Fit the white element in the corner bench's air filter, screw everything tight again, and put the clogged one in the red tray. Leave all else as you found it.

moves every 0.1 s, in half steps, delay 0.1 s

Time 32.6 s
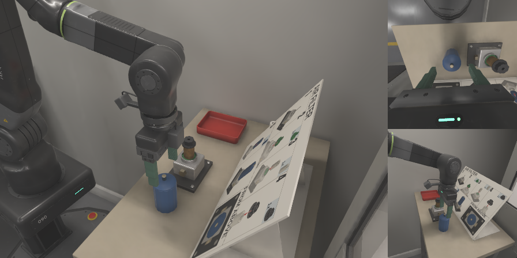C536 R484602360500600500554500584072e404512397

R511384528500604500500
R517390539500604500500
R524402551500604500500
R534444568503604501500
R540496579502604499500
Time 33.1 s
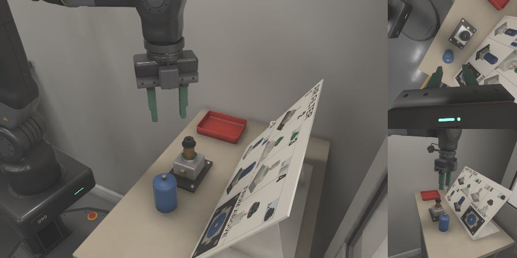C536 R489574370500600499600500504046e401511400

R536554572500606500500
R525592553500606500500
R514610533502602499500
R509610520502598499500
R504596511502578499500
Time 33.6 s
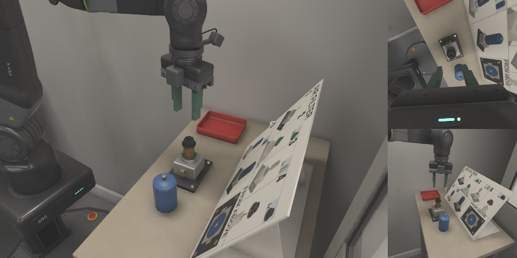C536 R496593385499600500561500421046e409513403

R501576506499552498500
R497552502499526498500
R497534499
R497518499
R497504499500500500500
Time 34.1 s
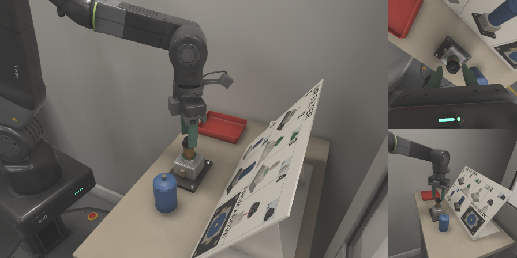C536 R497609386500600500532500405046e413514403

R497498499
hold
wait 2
R498498501500500500460
R498498501500500500460
R497498499500500500460
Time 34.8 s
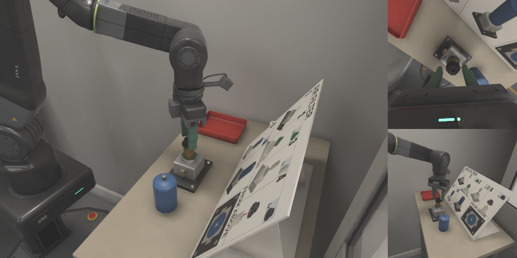C536 R497610386500600500532500405046e413514403

hold
R497498499500500500466
hold
R498498501502474499500
R498498501502428499500
